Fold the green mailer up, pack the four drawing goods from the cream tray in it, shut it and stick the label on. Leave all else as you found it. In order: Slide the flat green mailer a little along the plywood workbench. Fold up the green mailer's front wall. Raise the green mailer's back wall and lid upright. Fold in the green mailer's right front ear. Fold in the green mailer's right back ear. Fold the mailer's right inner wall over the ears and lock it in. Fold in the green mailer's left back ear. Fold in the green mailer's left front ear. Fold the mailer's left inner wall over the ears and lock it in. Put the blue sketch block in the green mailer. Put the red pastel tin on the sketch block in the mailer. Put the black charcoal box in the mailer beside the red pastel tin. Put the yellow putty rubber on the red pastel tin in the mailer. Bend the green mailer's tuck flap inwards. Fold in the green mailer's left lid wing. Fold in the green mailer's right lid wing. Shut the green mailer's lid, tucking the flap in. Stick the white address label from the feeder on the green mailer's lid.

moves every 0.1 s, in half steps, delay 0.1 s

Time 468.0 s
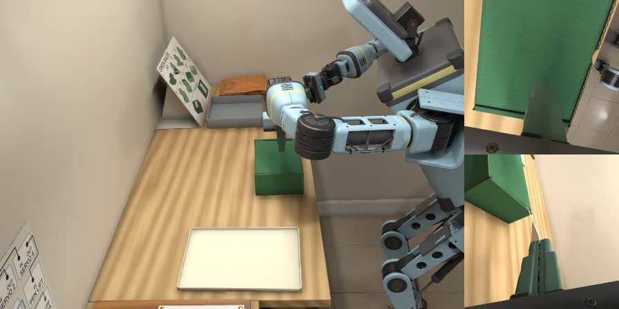C530 R544704694429517431473404504000e649676767 L523712620501600506600499497000e540658541

R471502386502494504500 L471496498506500499500e502494494
R473504385499494504500 L471496498506500499500e501502498
R475510384499494504500 L471496498506500499500
R475510384502496504500 L470496500504500501500
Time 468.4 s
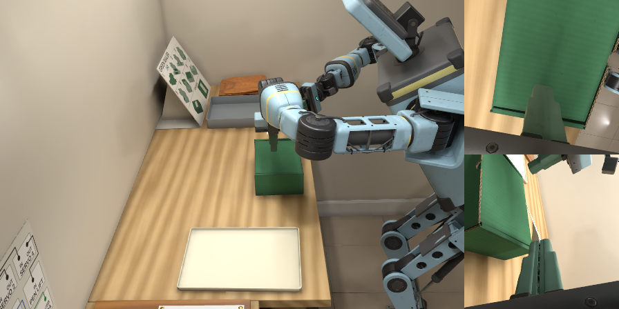C530 R538704668432515428476403502000e628684763 L517711620501600510600500497000e540658540

R477512393502496504500 L474500508504500501500
R481518408500496503500 L480504520504500501500
R489534444 L489510542
R496548479 L496518562
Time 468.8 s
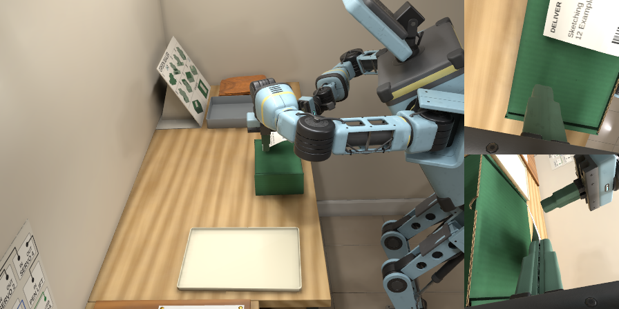C530 R533707645435514426479402501000e608693753 L511711621501599513600500497000e539659542

R503550500 L501524573500500500500
R507542500 L503528570
R506524499 L501536546
R503510500 L500540517
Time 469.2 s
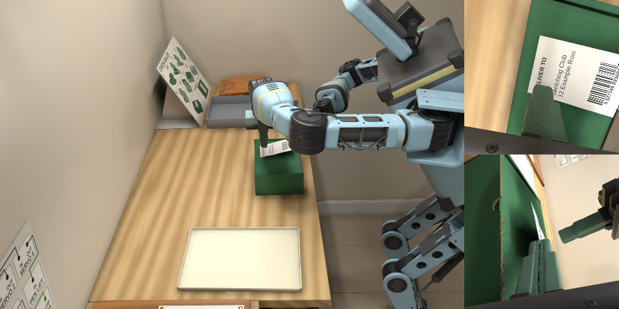C530 R534717642435513426479402501000e609702749 L511716636501599513600500497000e537662555

R500502500 L500534503
R499500502502500501500 L500522500
L500516500
L500512500
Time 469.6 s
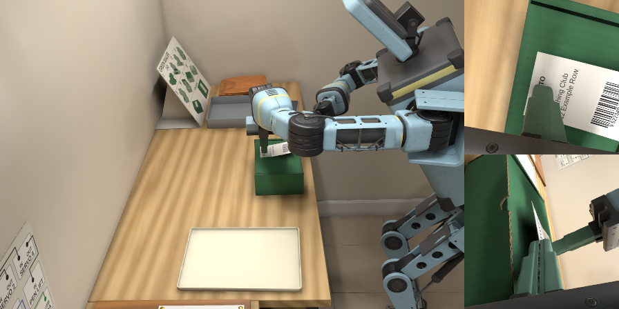C530 R534718642435513426479402501000e609703749 L511723638501599513600500497000e537665557

hold
hold
R500500500500498500510
hold
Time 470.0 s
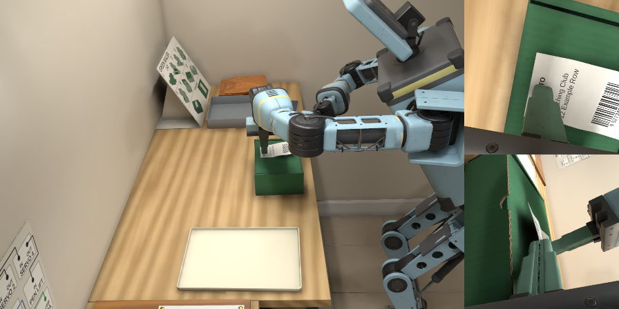C530 R534718642434514426479402500000e609703749 L511723638500599514600500497000e537666557

hold
hold
R504500505
R512496514
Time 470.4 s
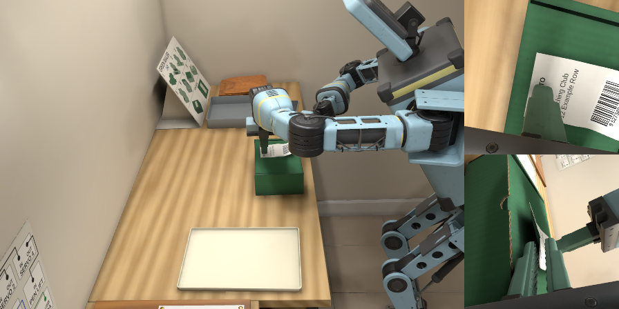C530 R534718642435513425479402500010e609703749 L511723638500599514600500497000e537666557

R523490530
R530484547
R530476567 L500504500
R521464588 L500492500
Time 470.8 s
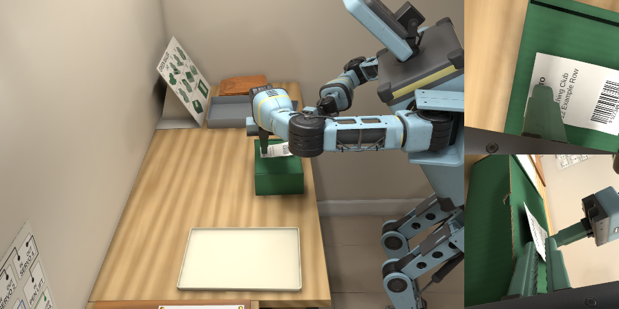C530 R538716648435514425479402500010e616700754 L511723638500599514600500497000e537666557

R514456598 L513484500
R513456597 L537484498
R511466573 L547494498
R506480542 L540506497e501492488
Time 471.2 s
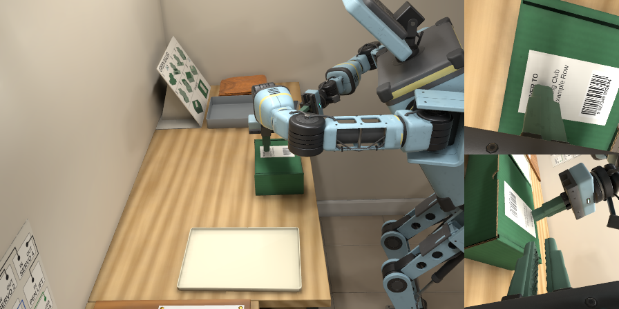C530 R542708669435514425479402500010e632687764 L514721638500599513600500497000e537664556

R501492516 L524514498
R499498504500502500500 L510520500
L503518500
L500510500
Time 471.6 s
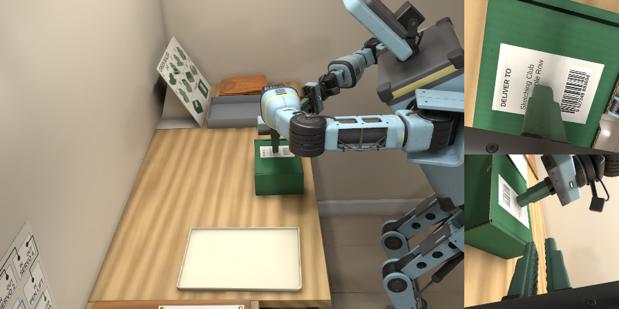C530 R543705674435514425479402500010e636684765 L520723638500599514600500497000e537664554

L500504500
L500492500
L513484500
L533482500
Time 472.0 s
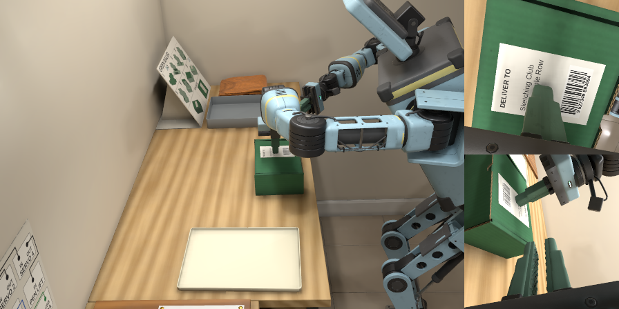C530 R543705674434514426479402500010e636684765 L520723638500599513600500497000e537664554

L544494498
L542504497
L530514497
L513520500
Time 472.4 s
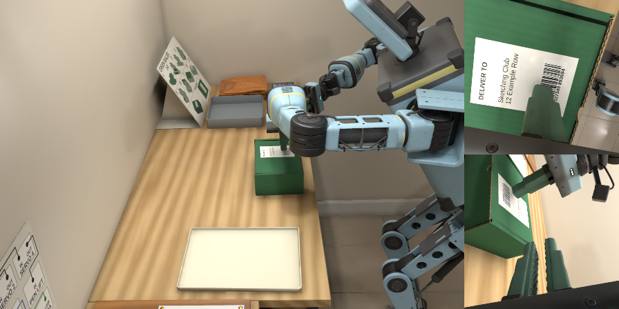C530 R543705674435514426479402500010e636684765 L528721638500599514600500497000e537663552

L503520500
L500512500
L500510500
hold
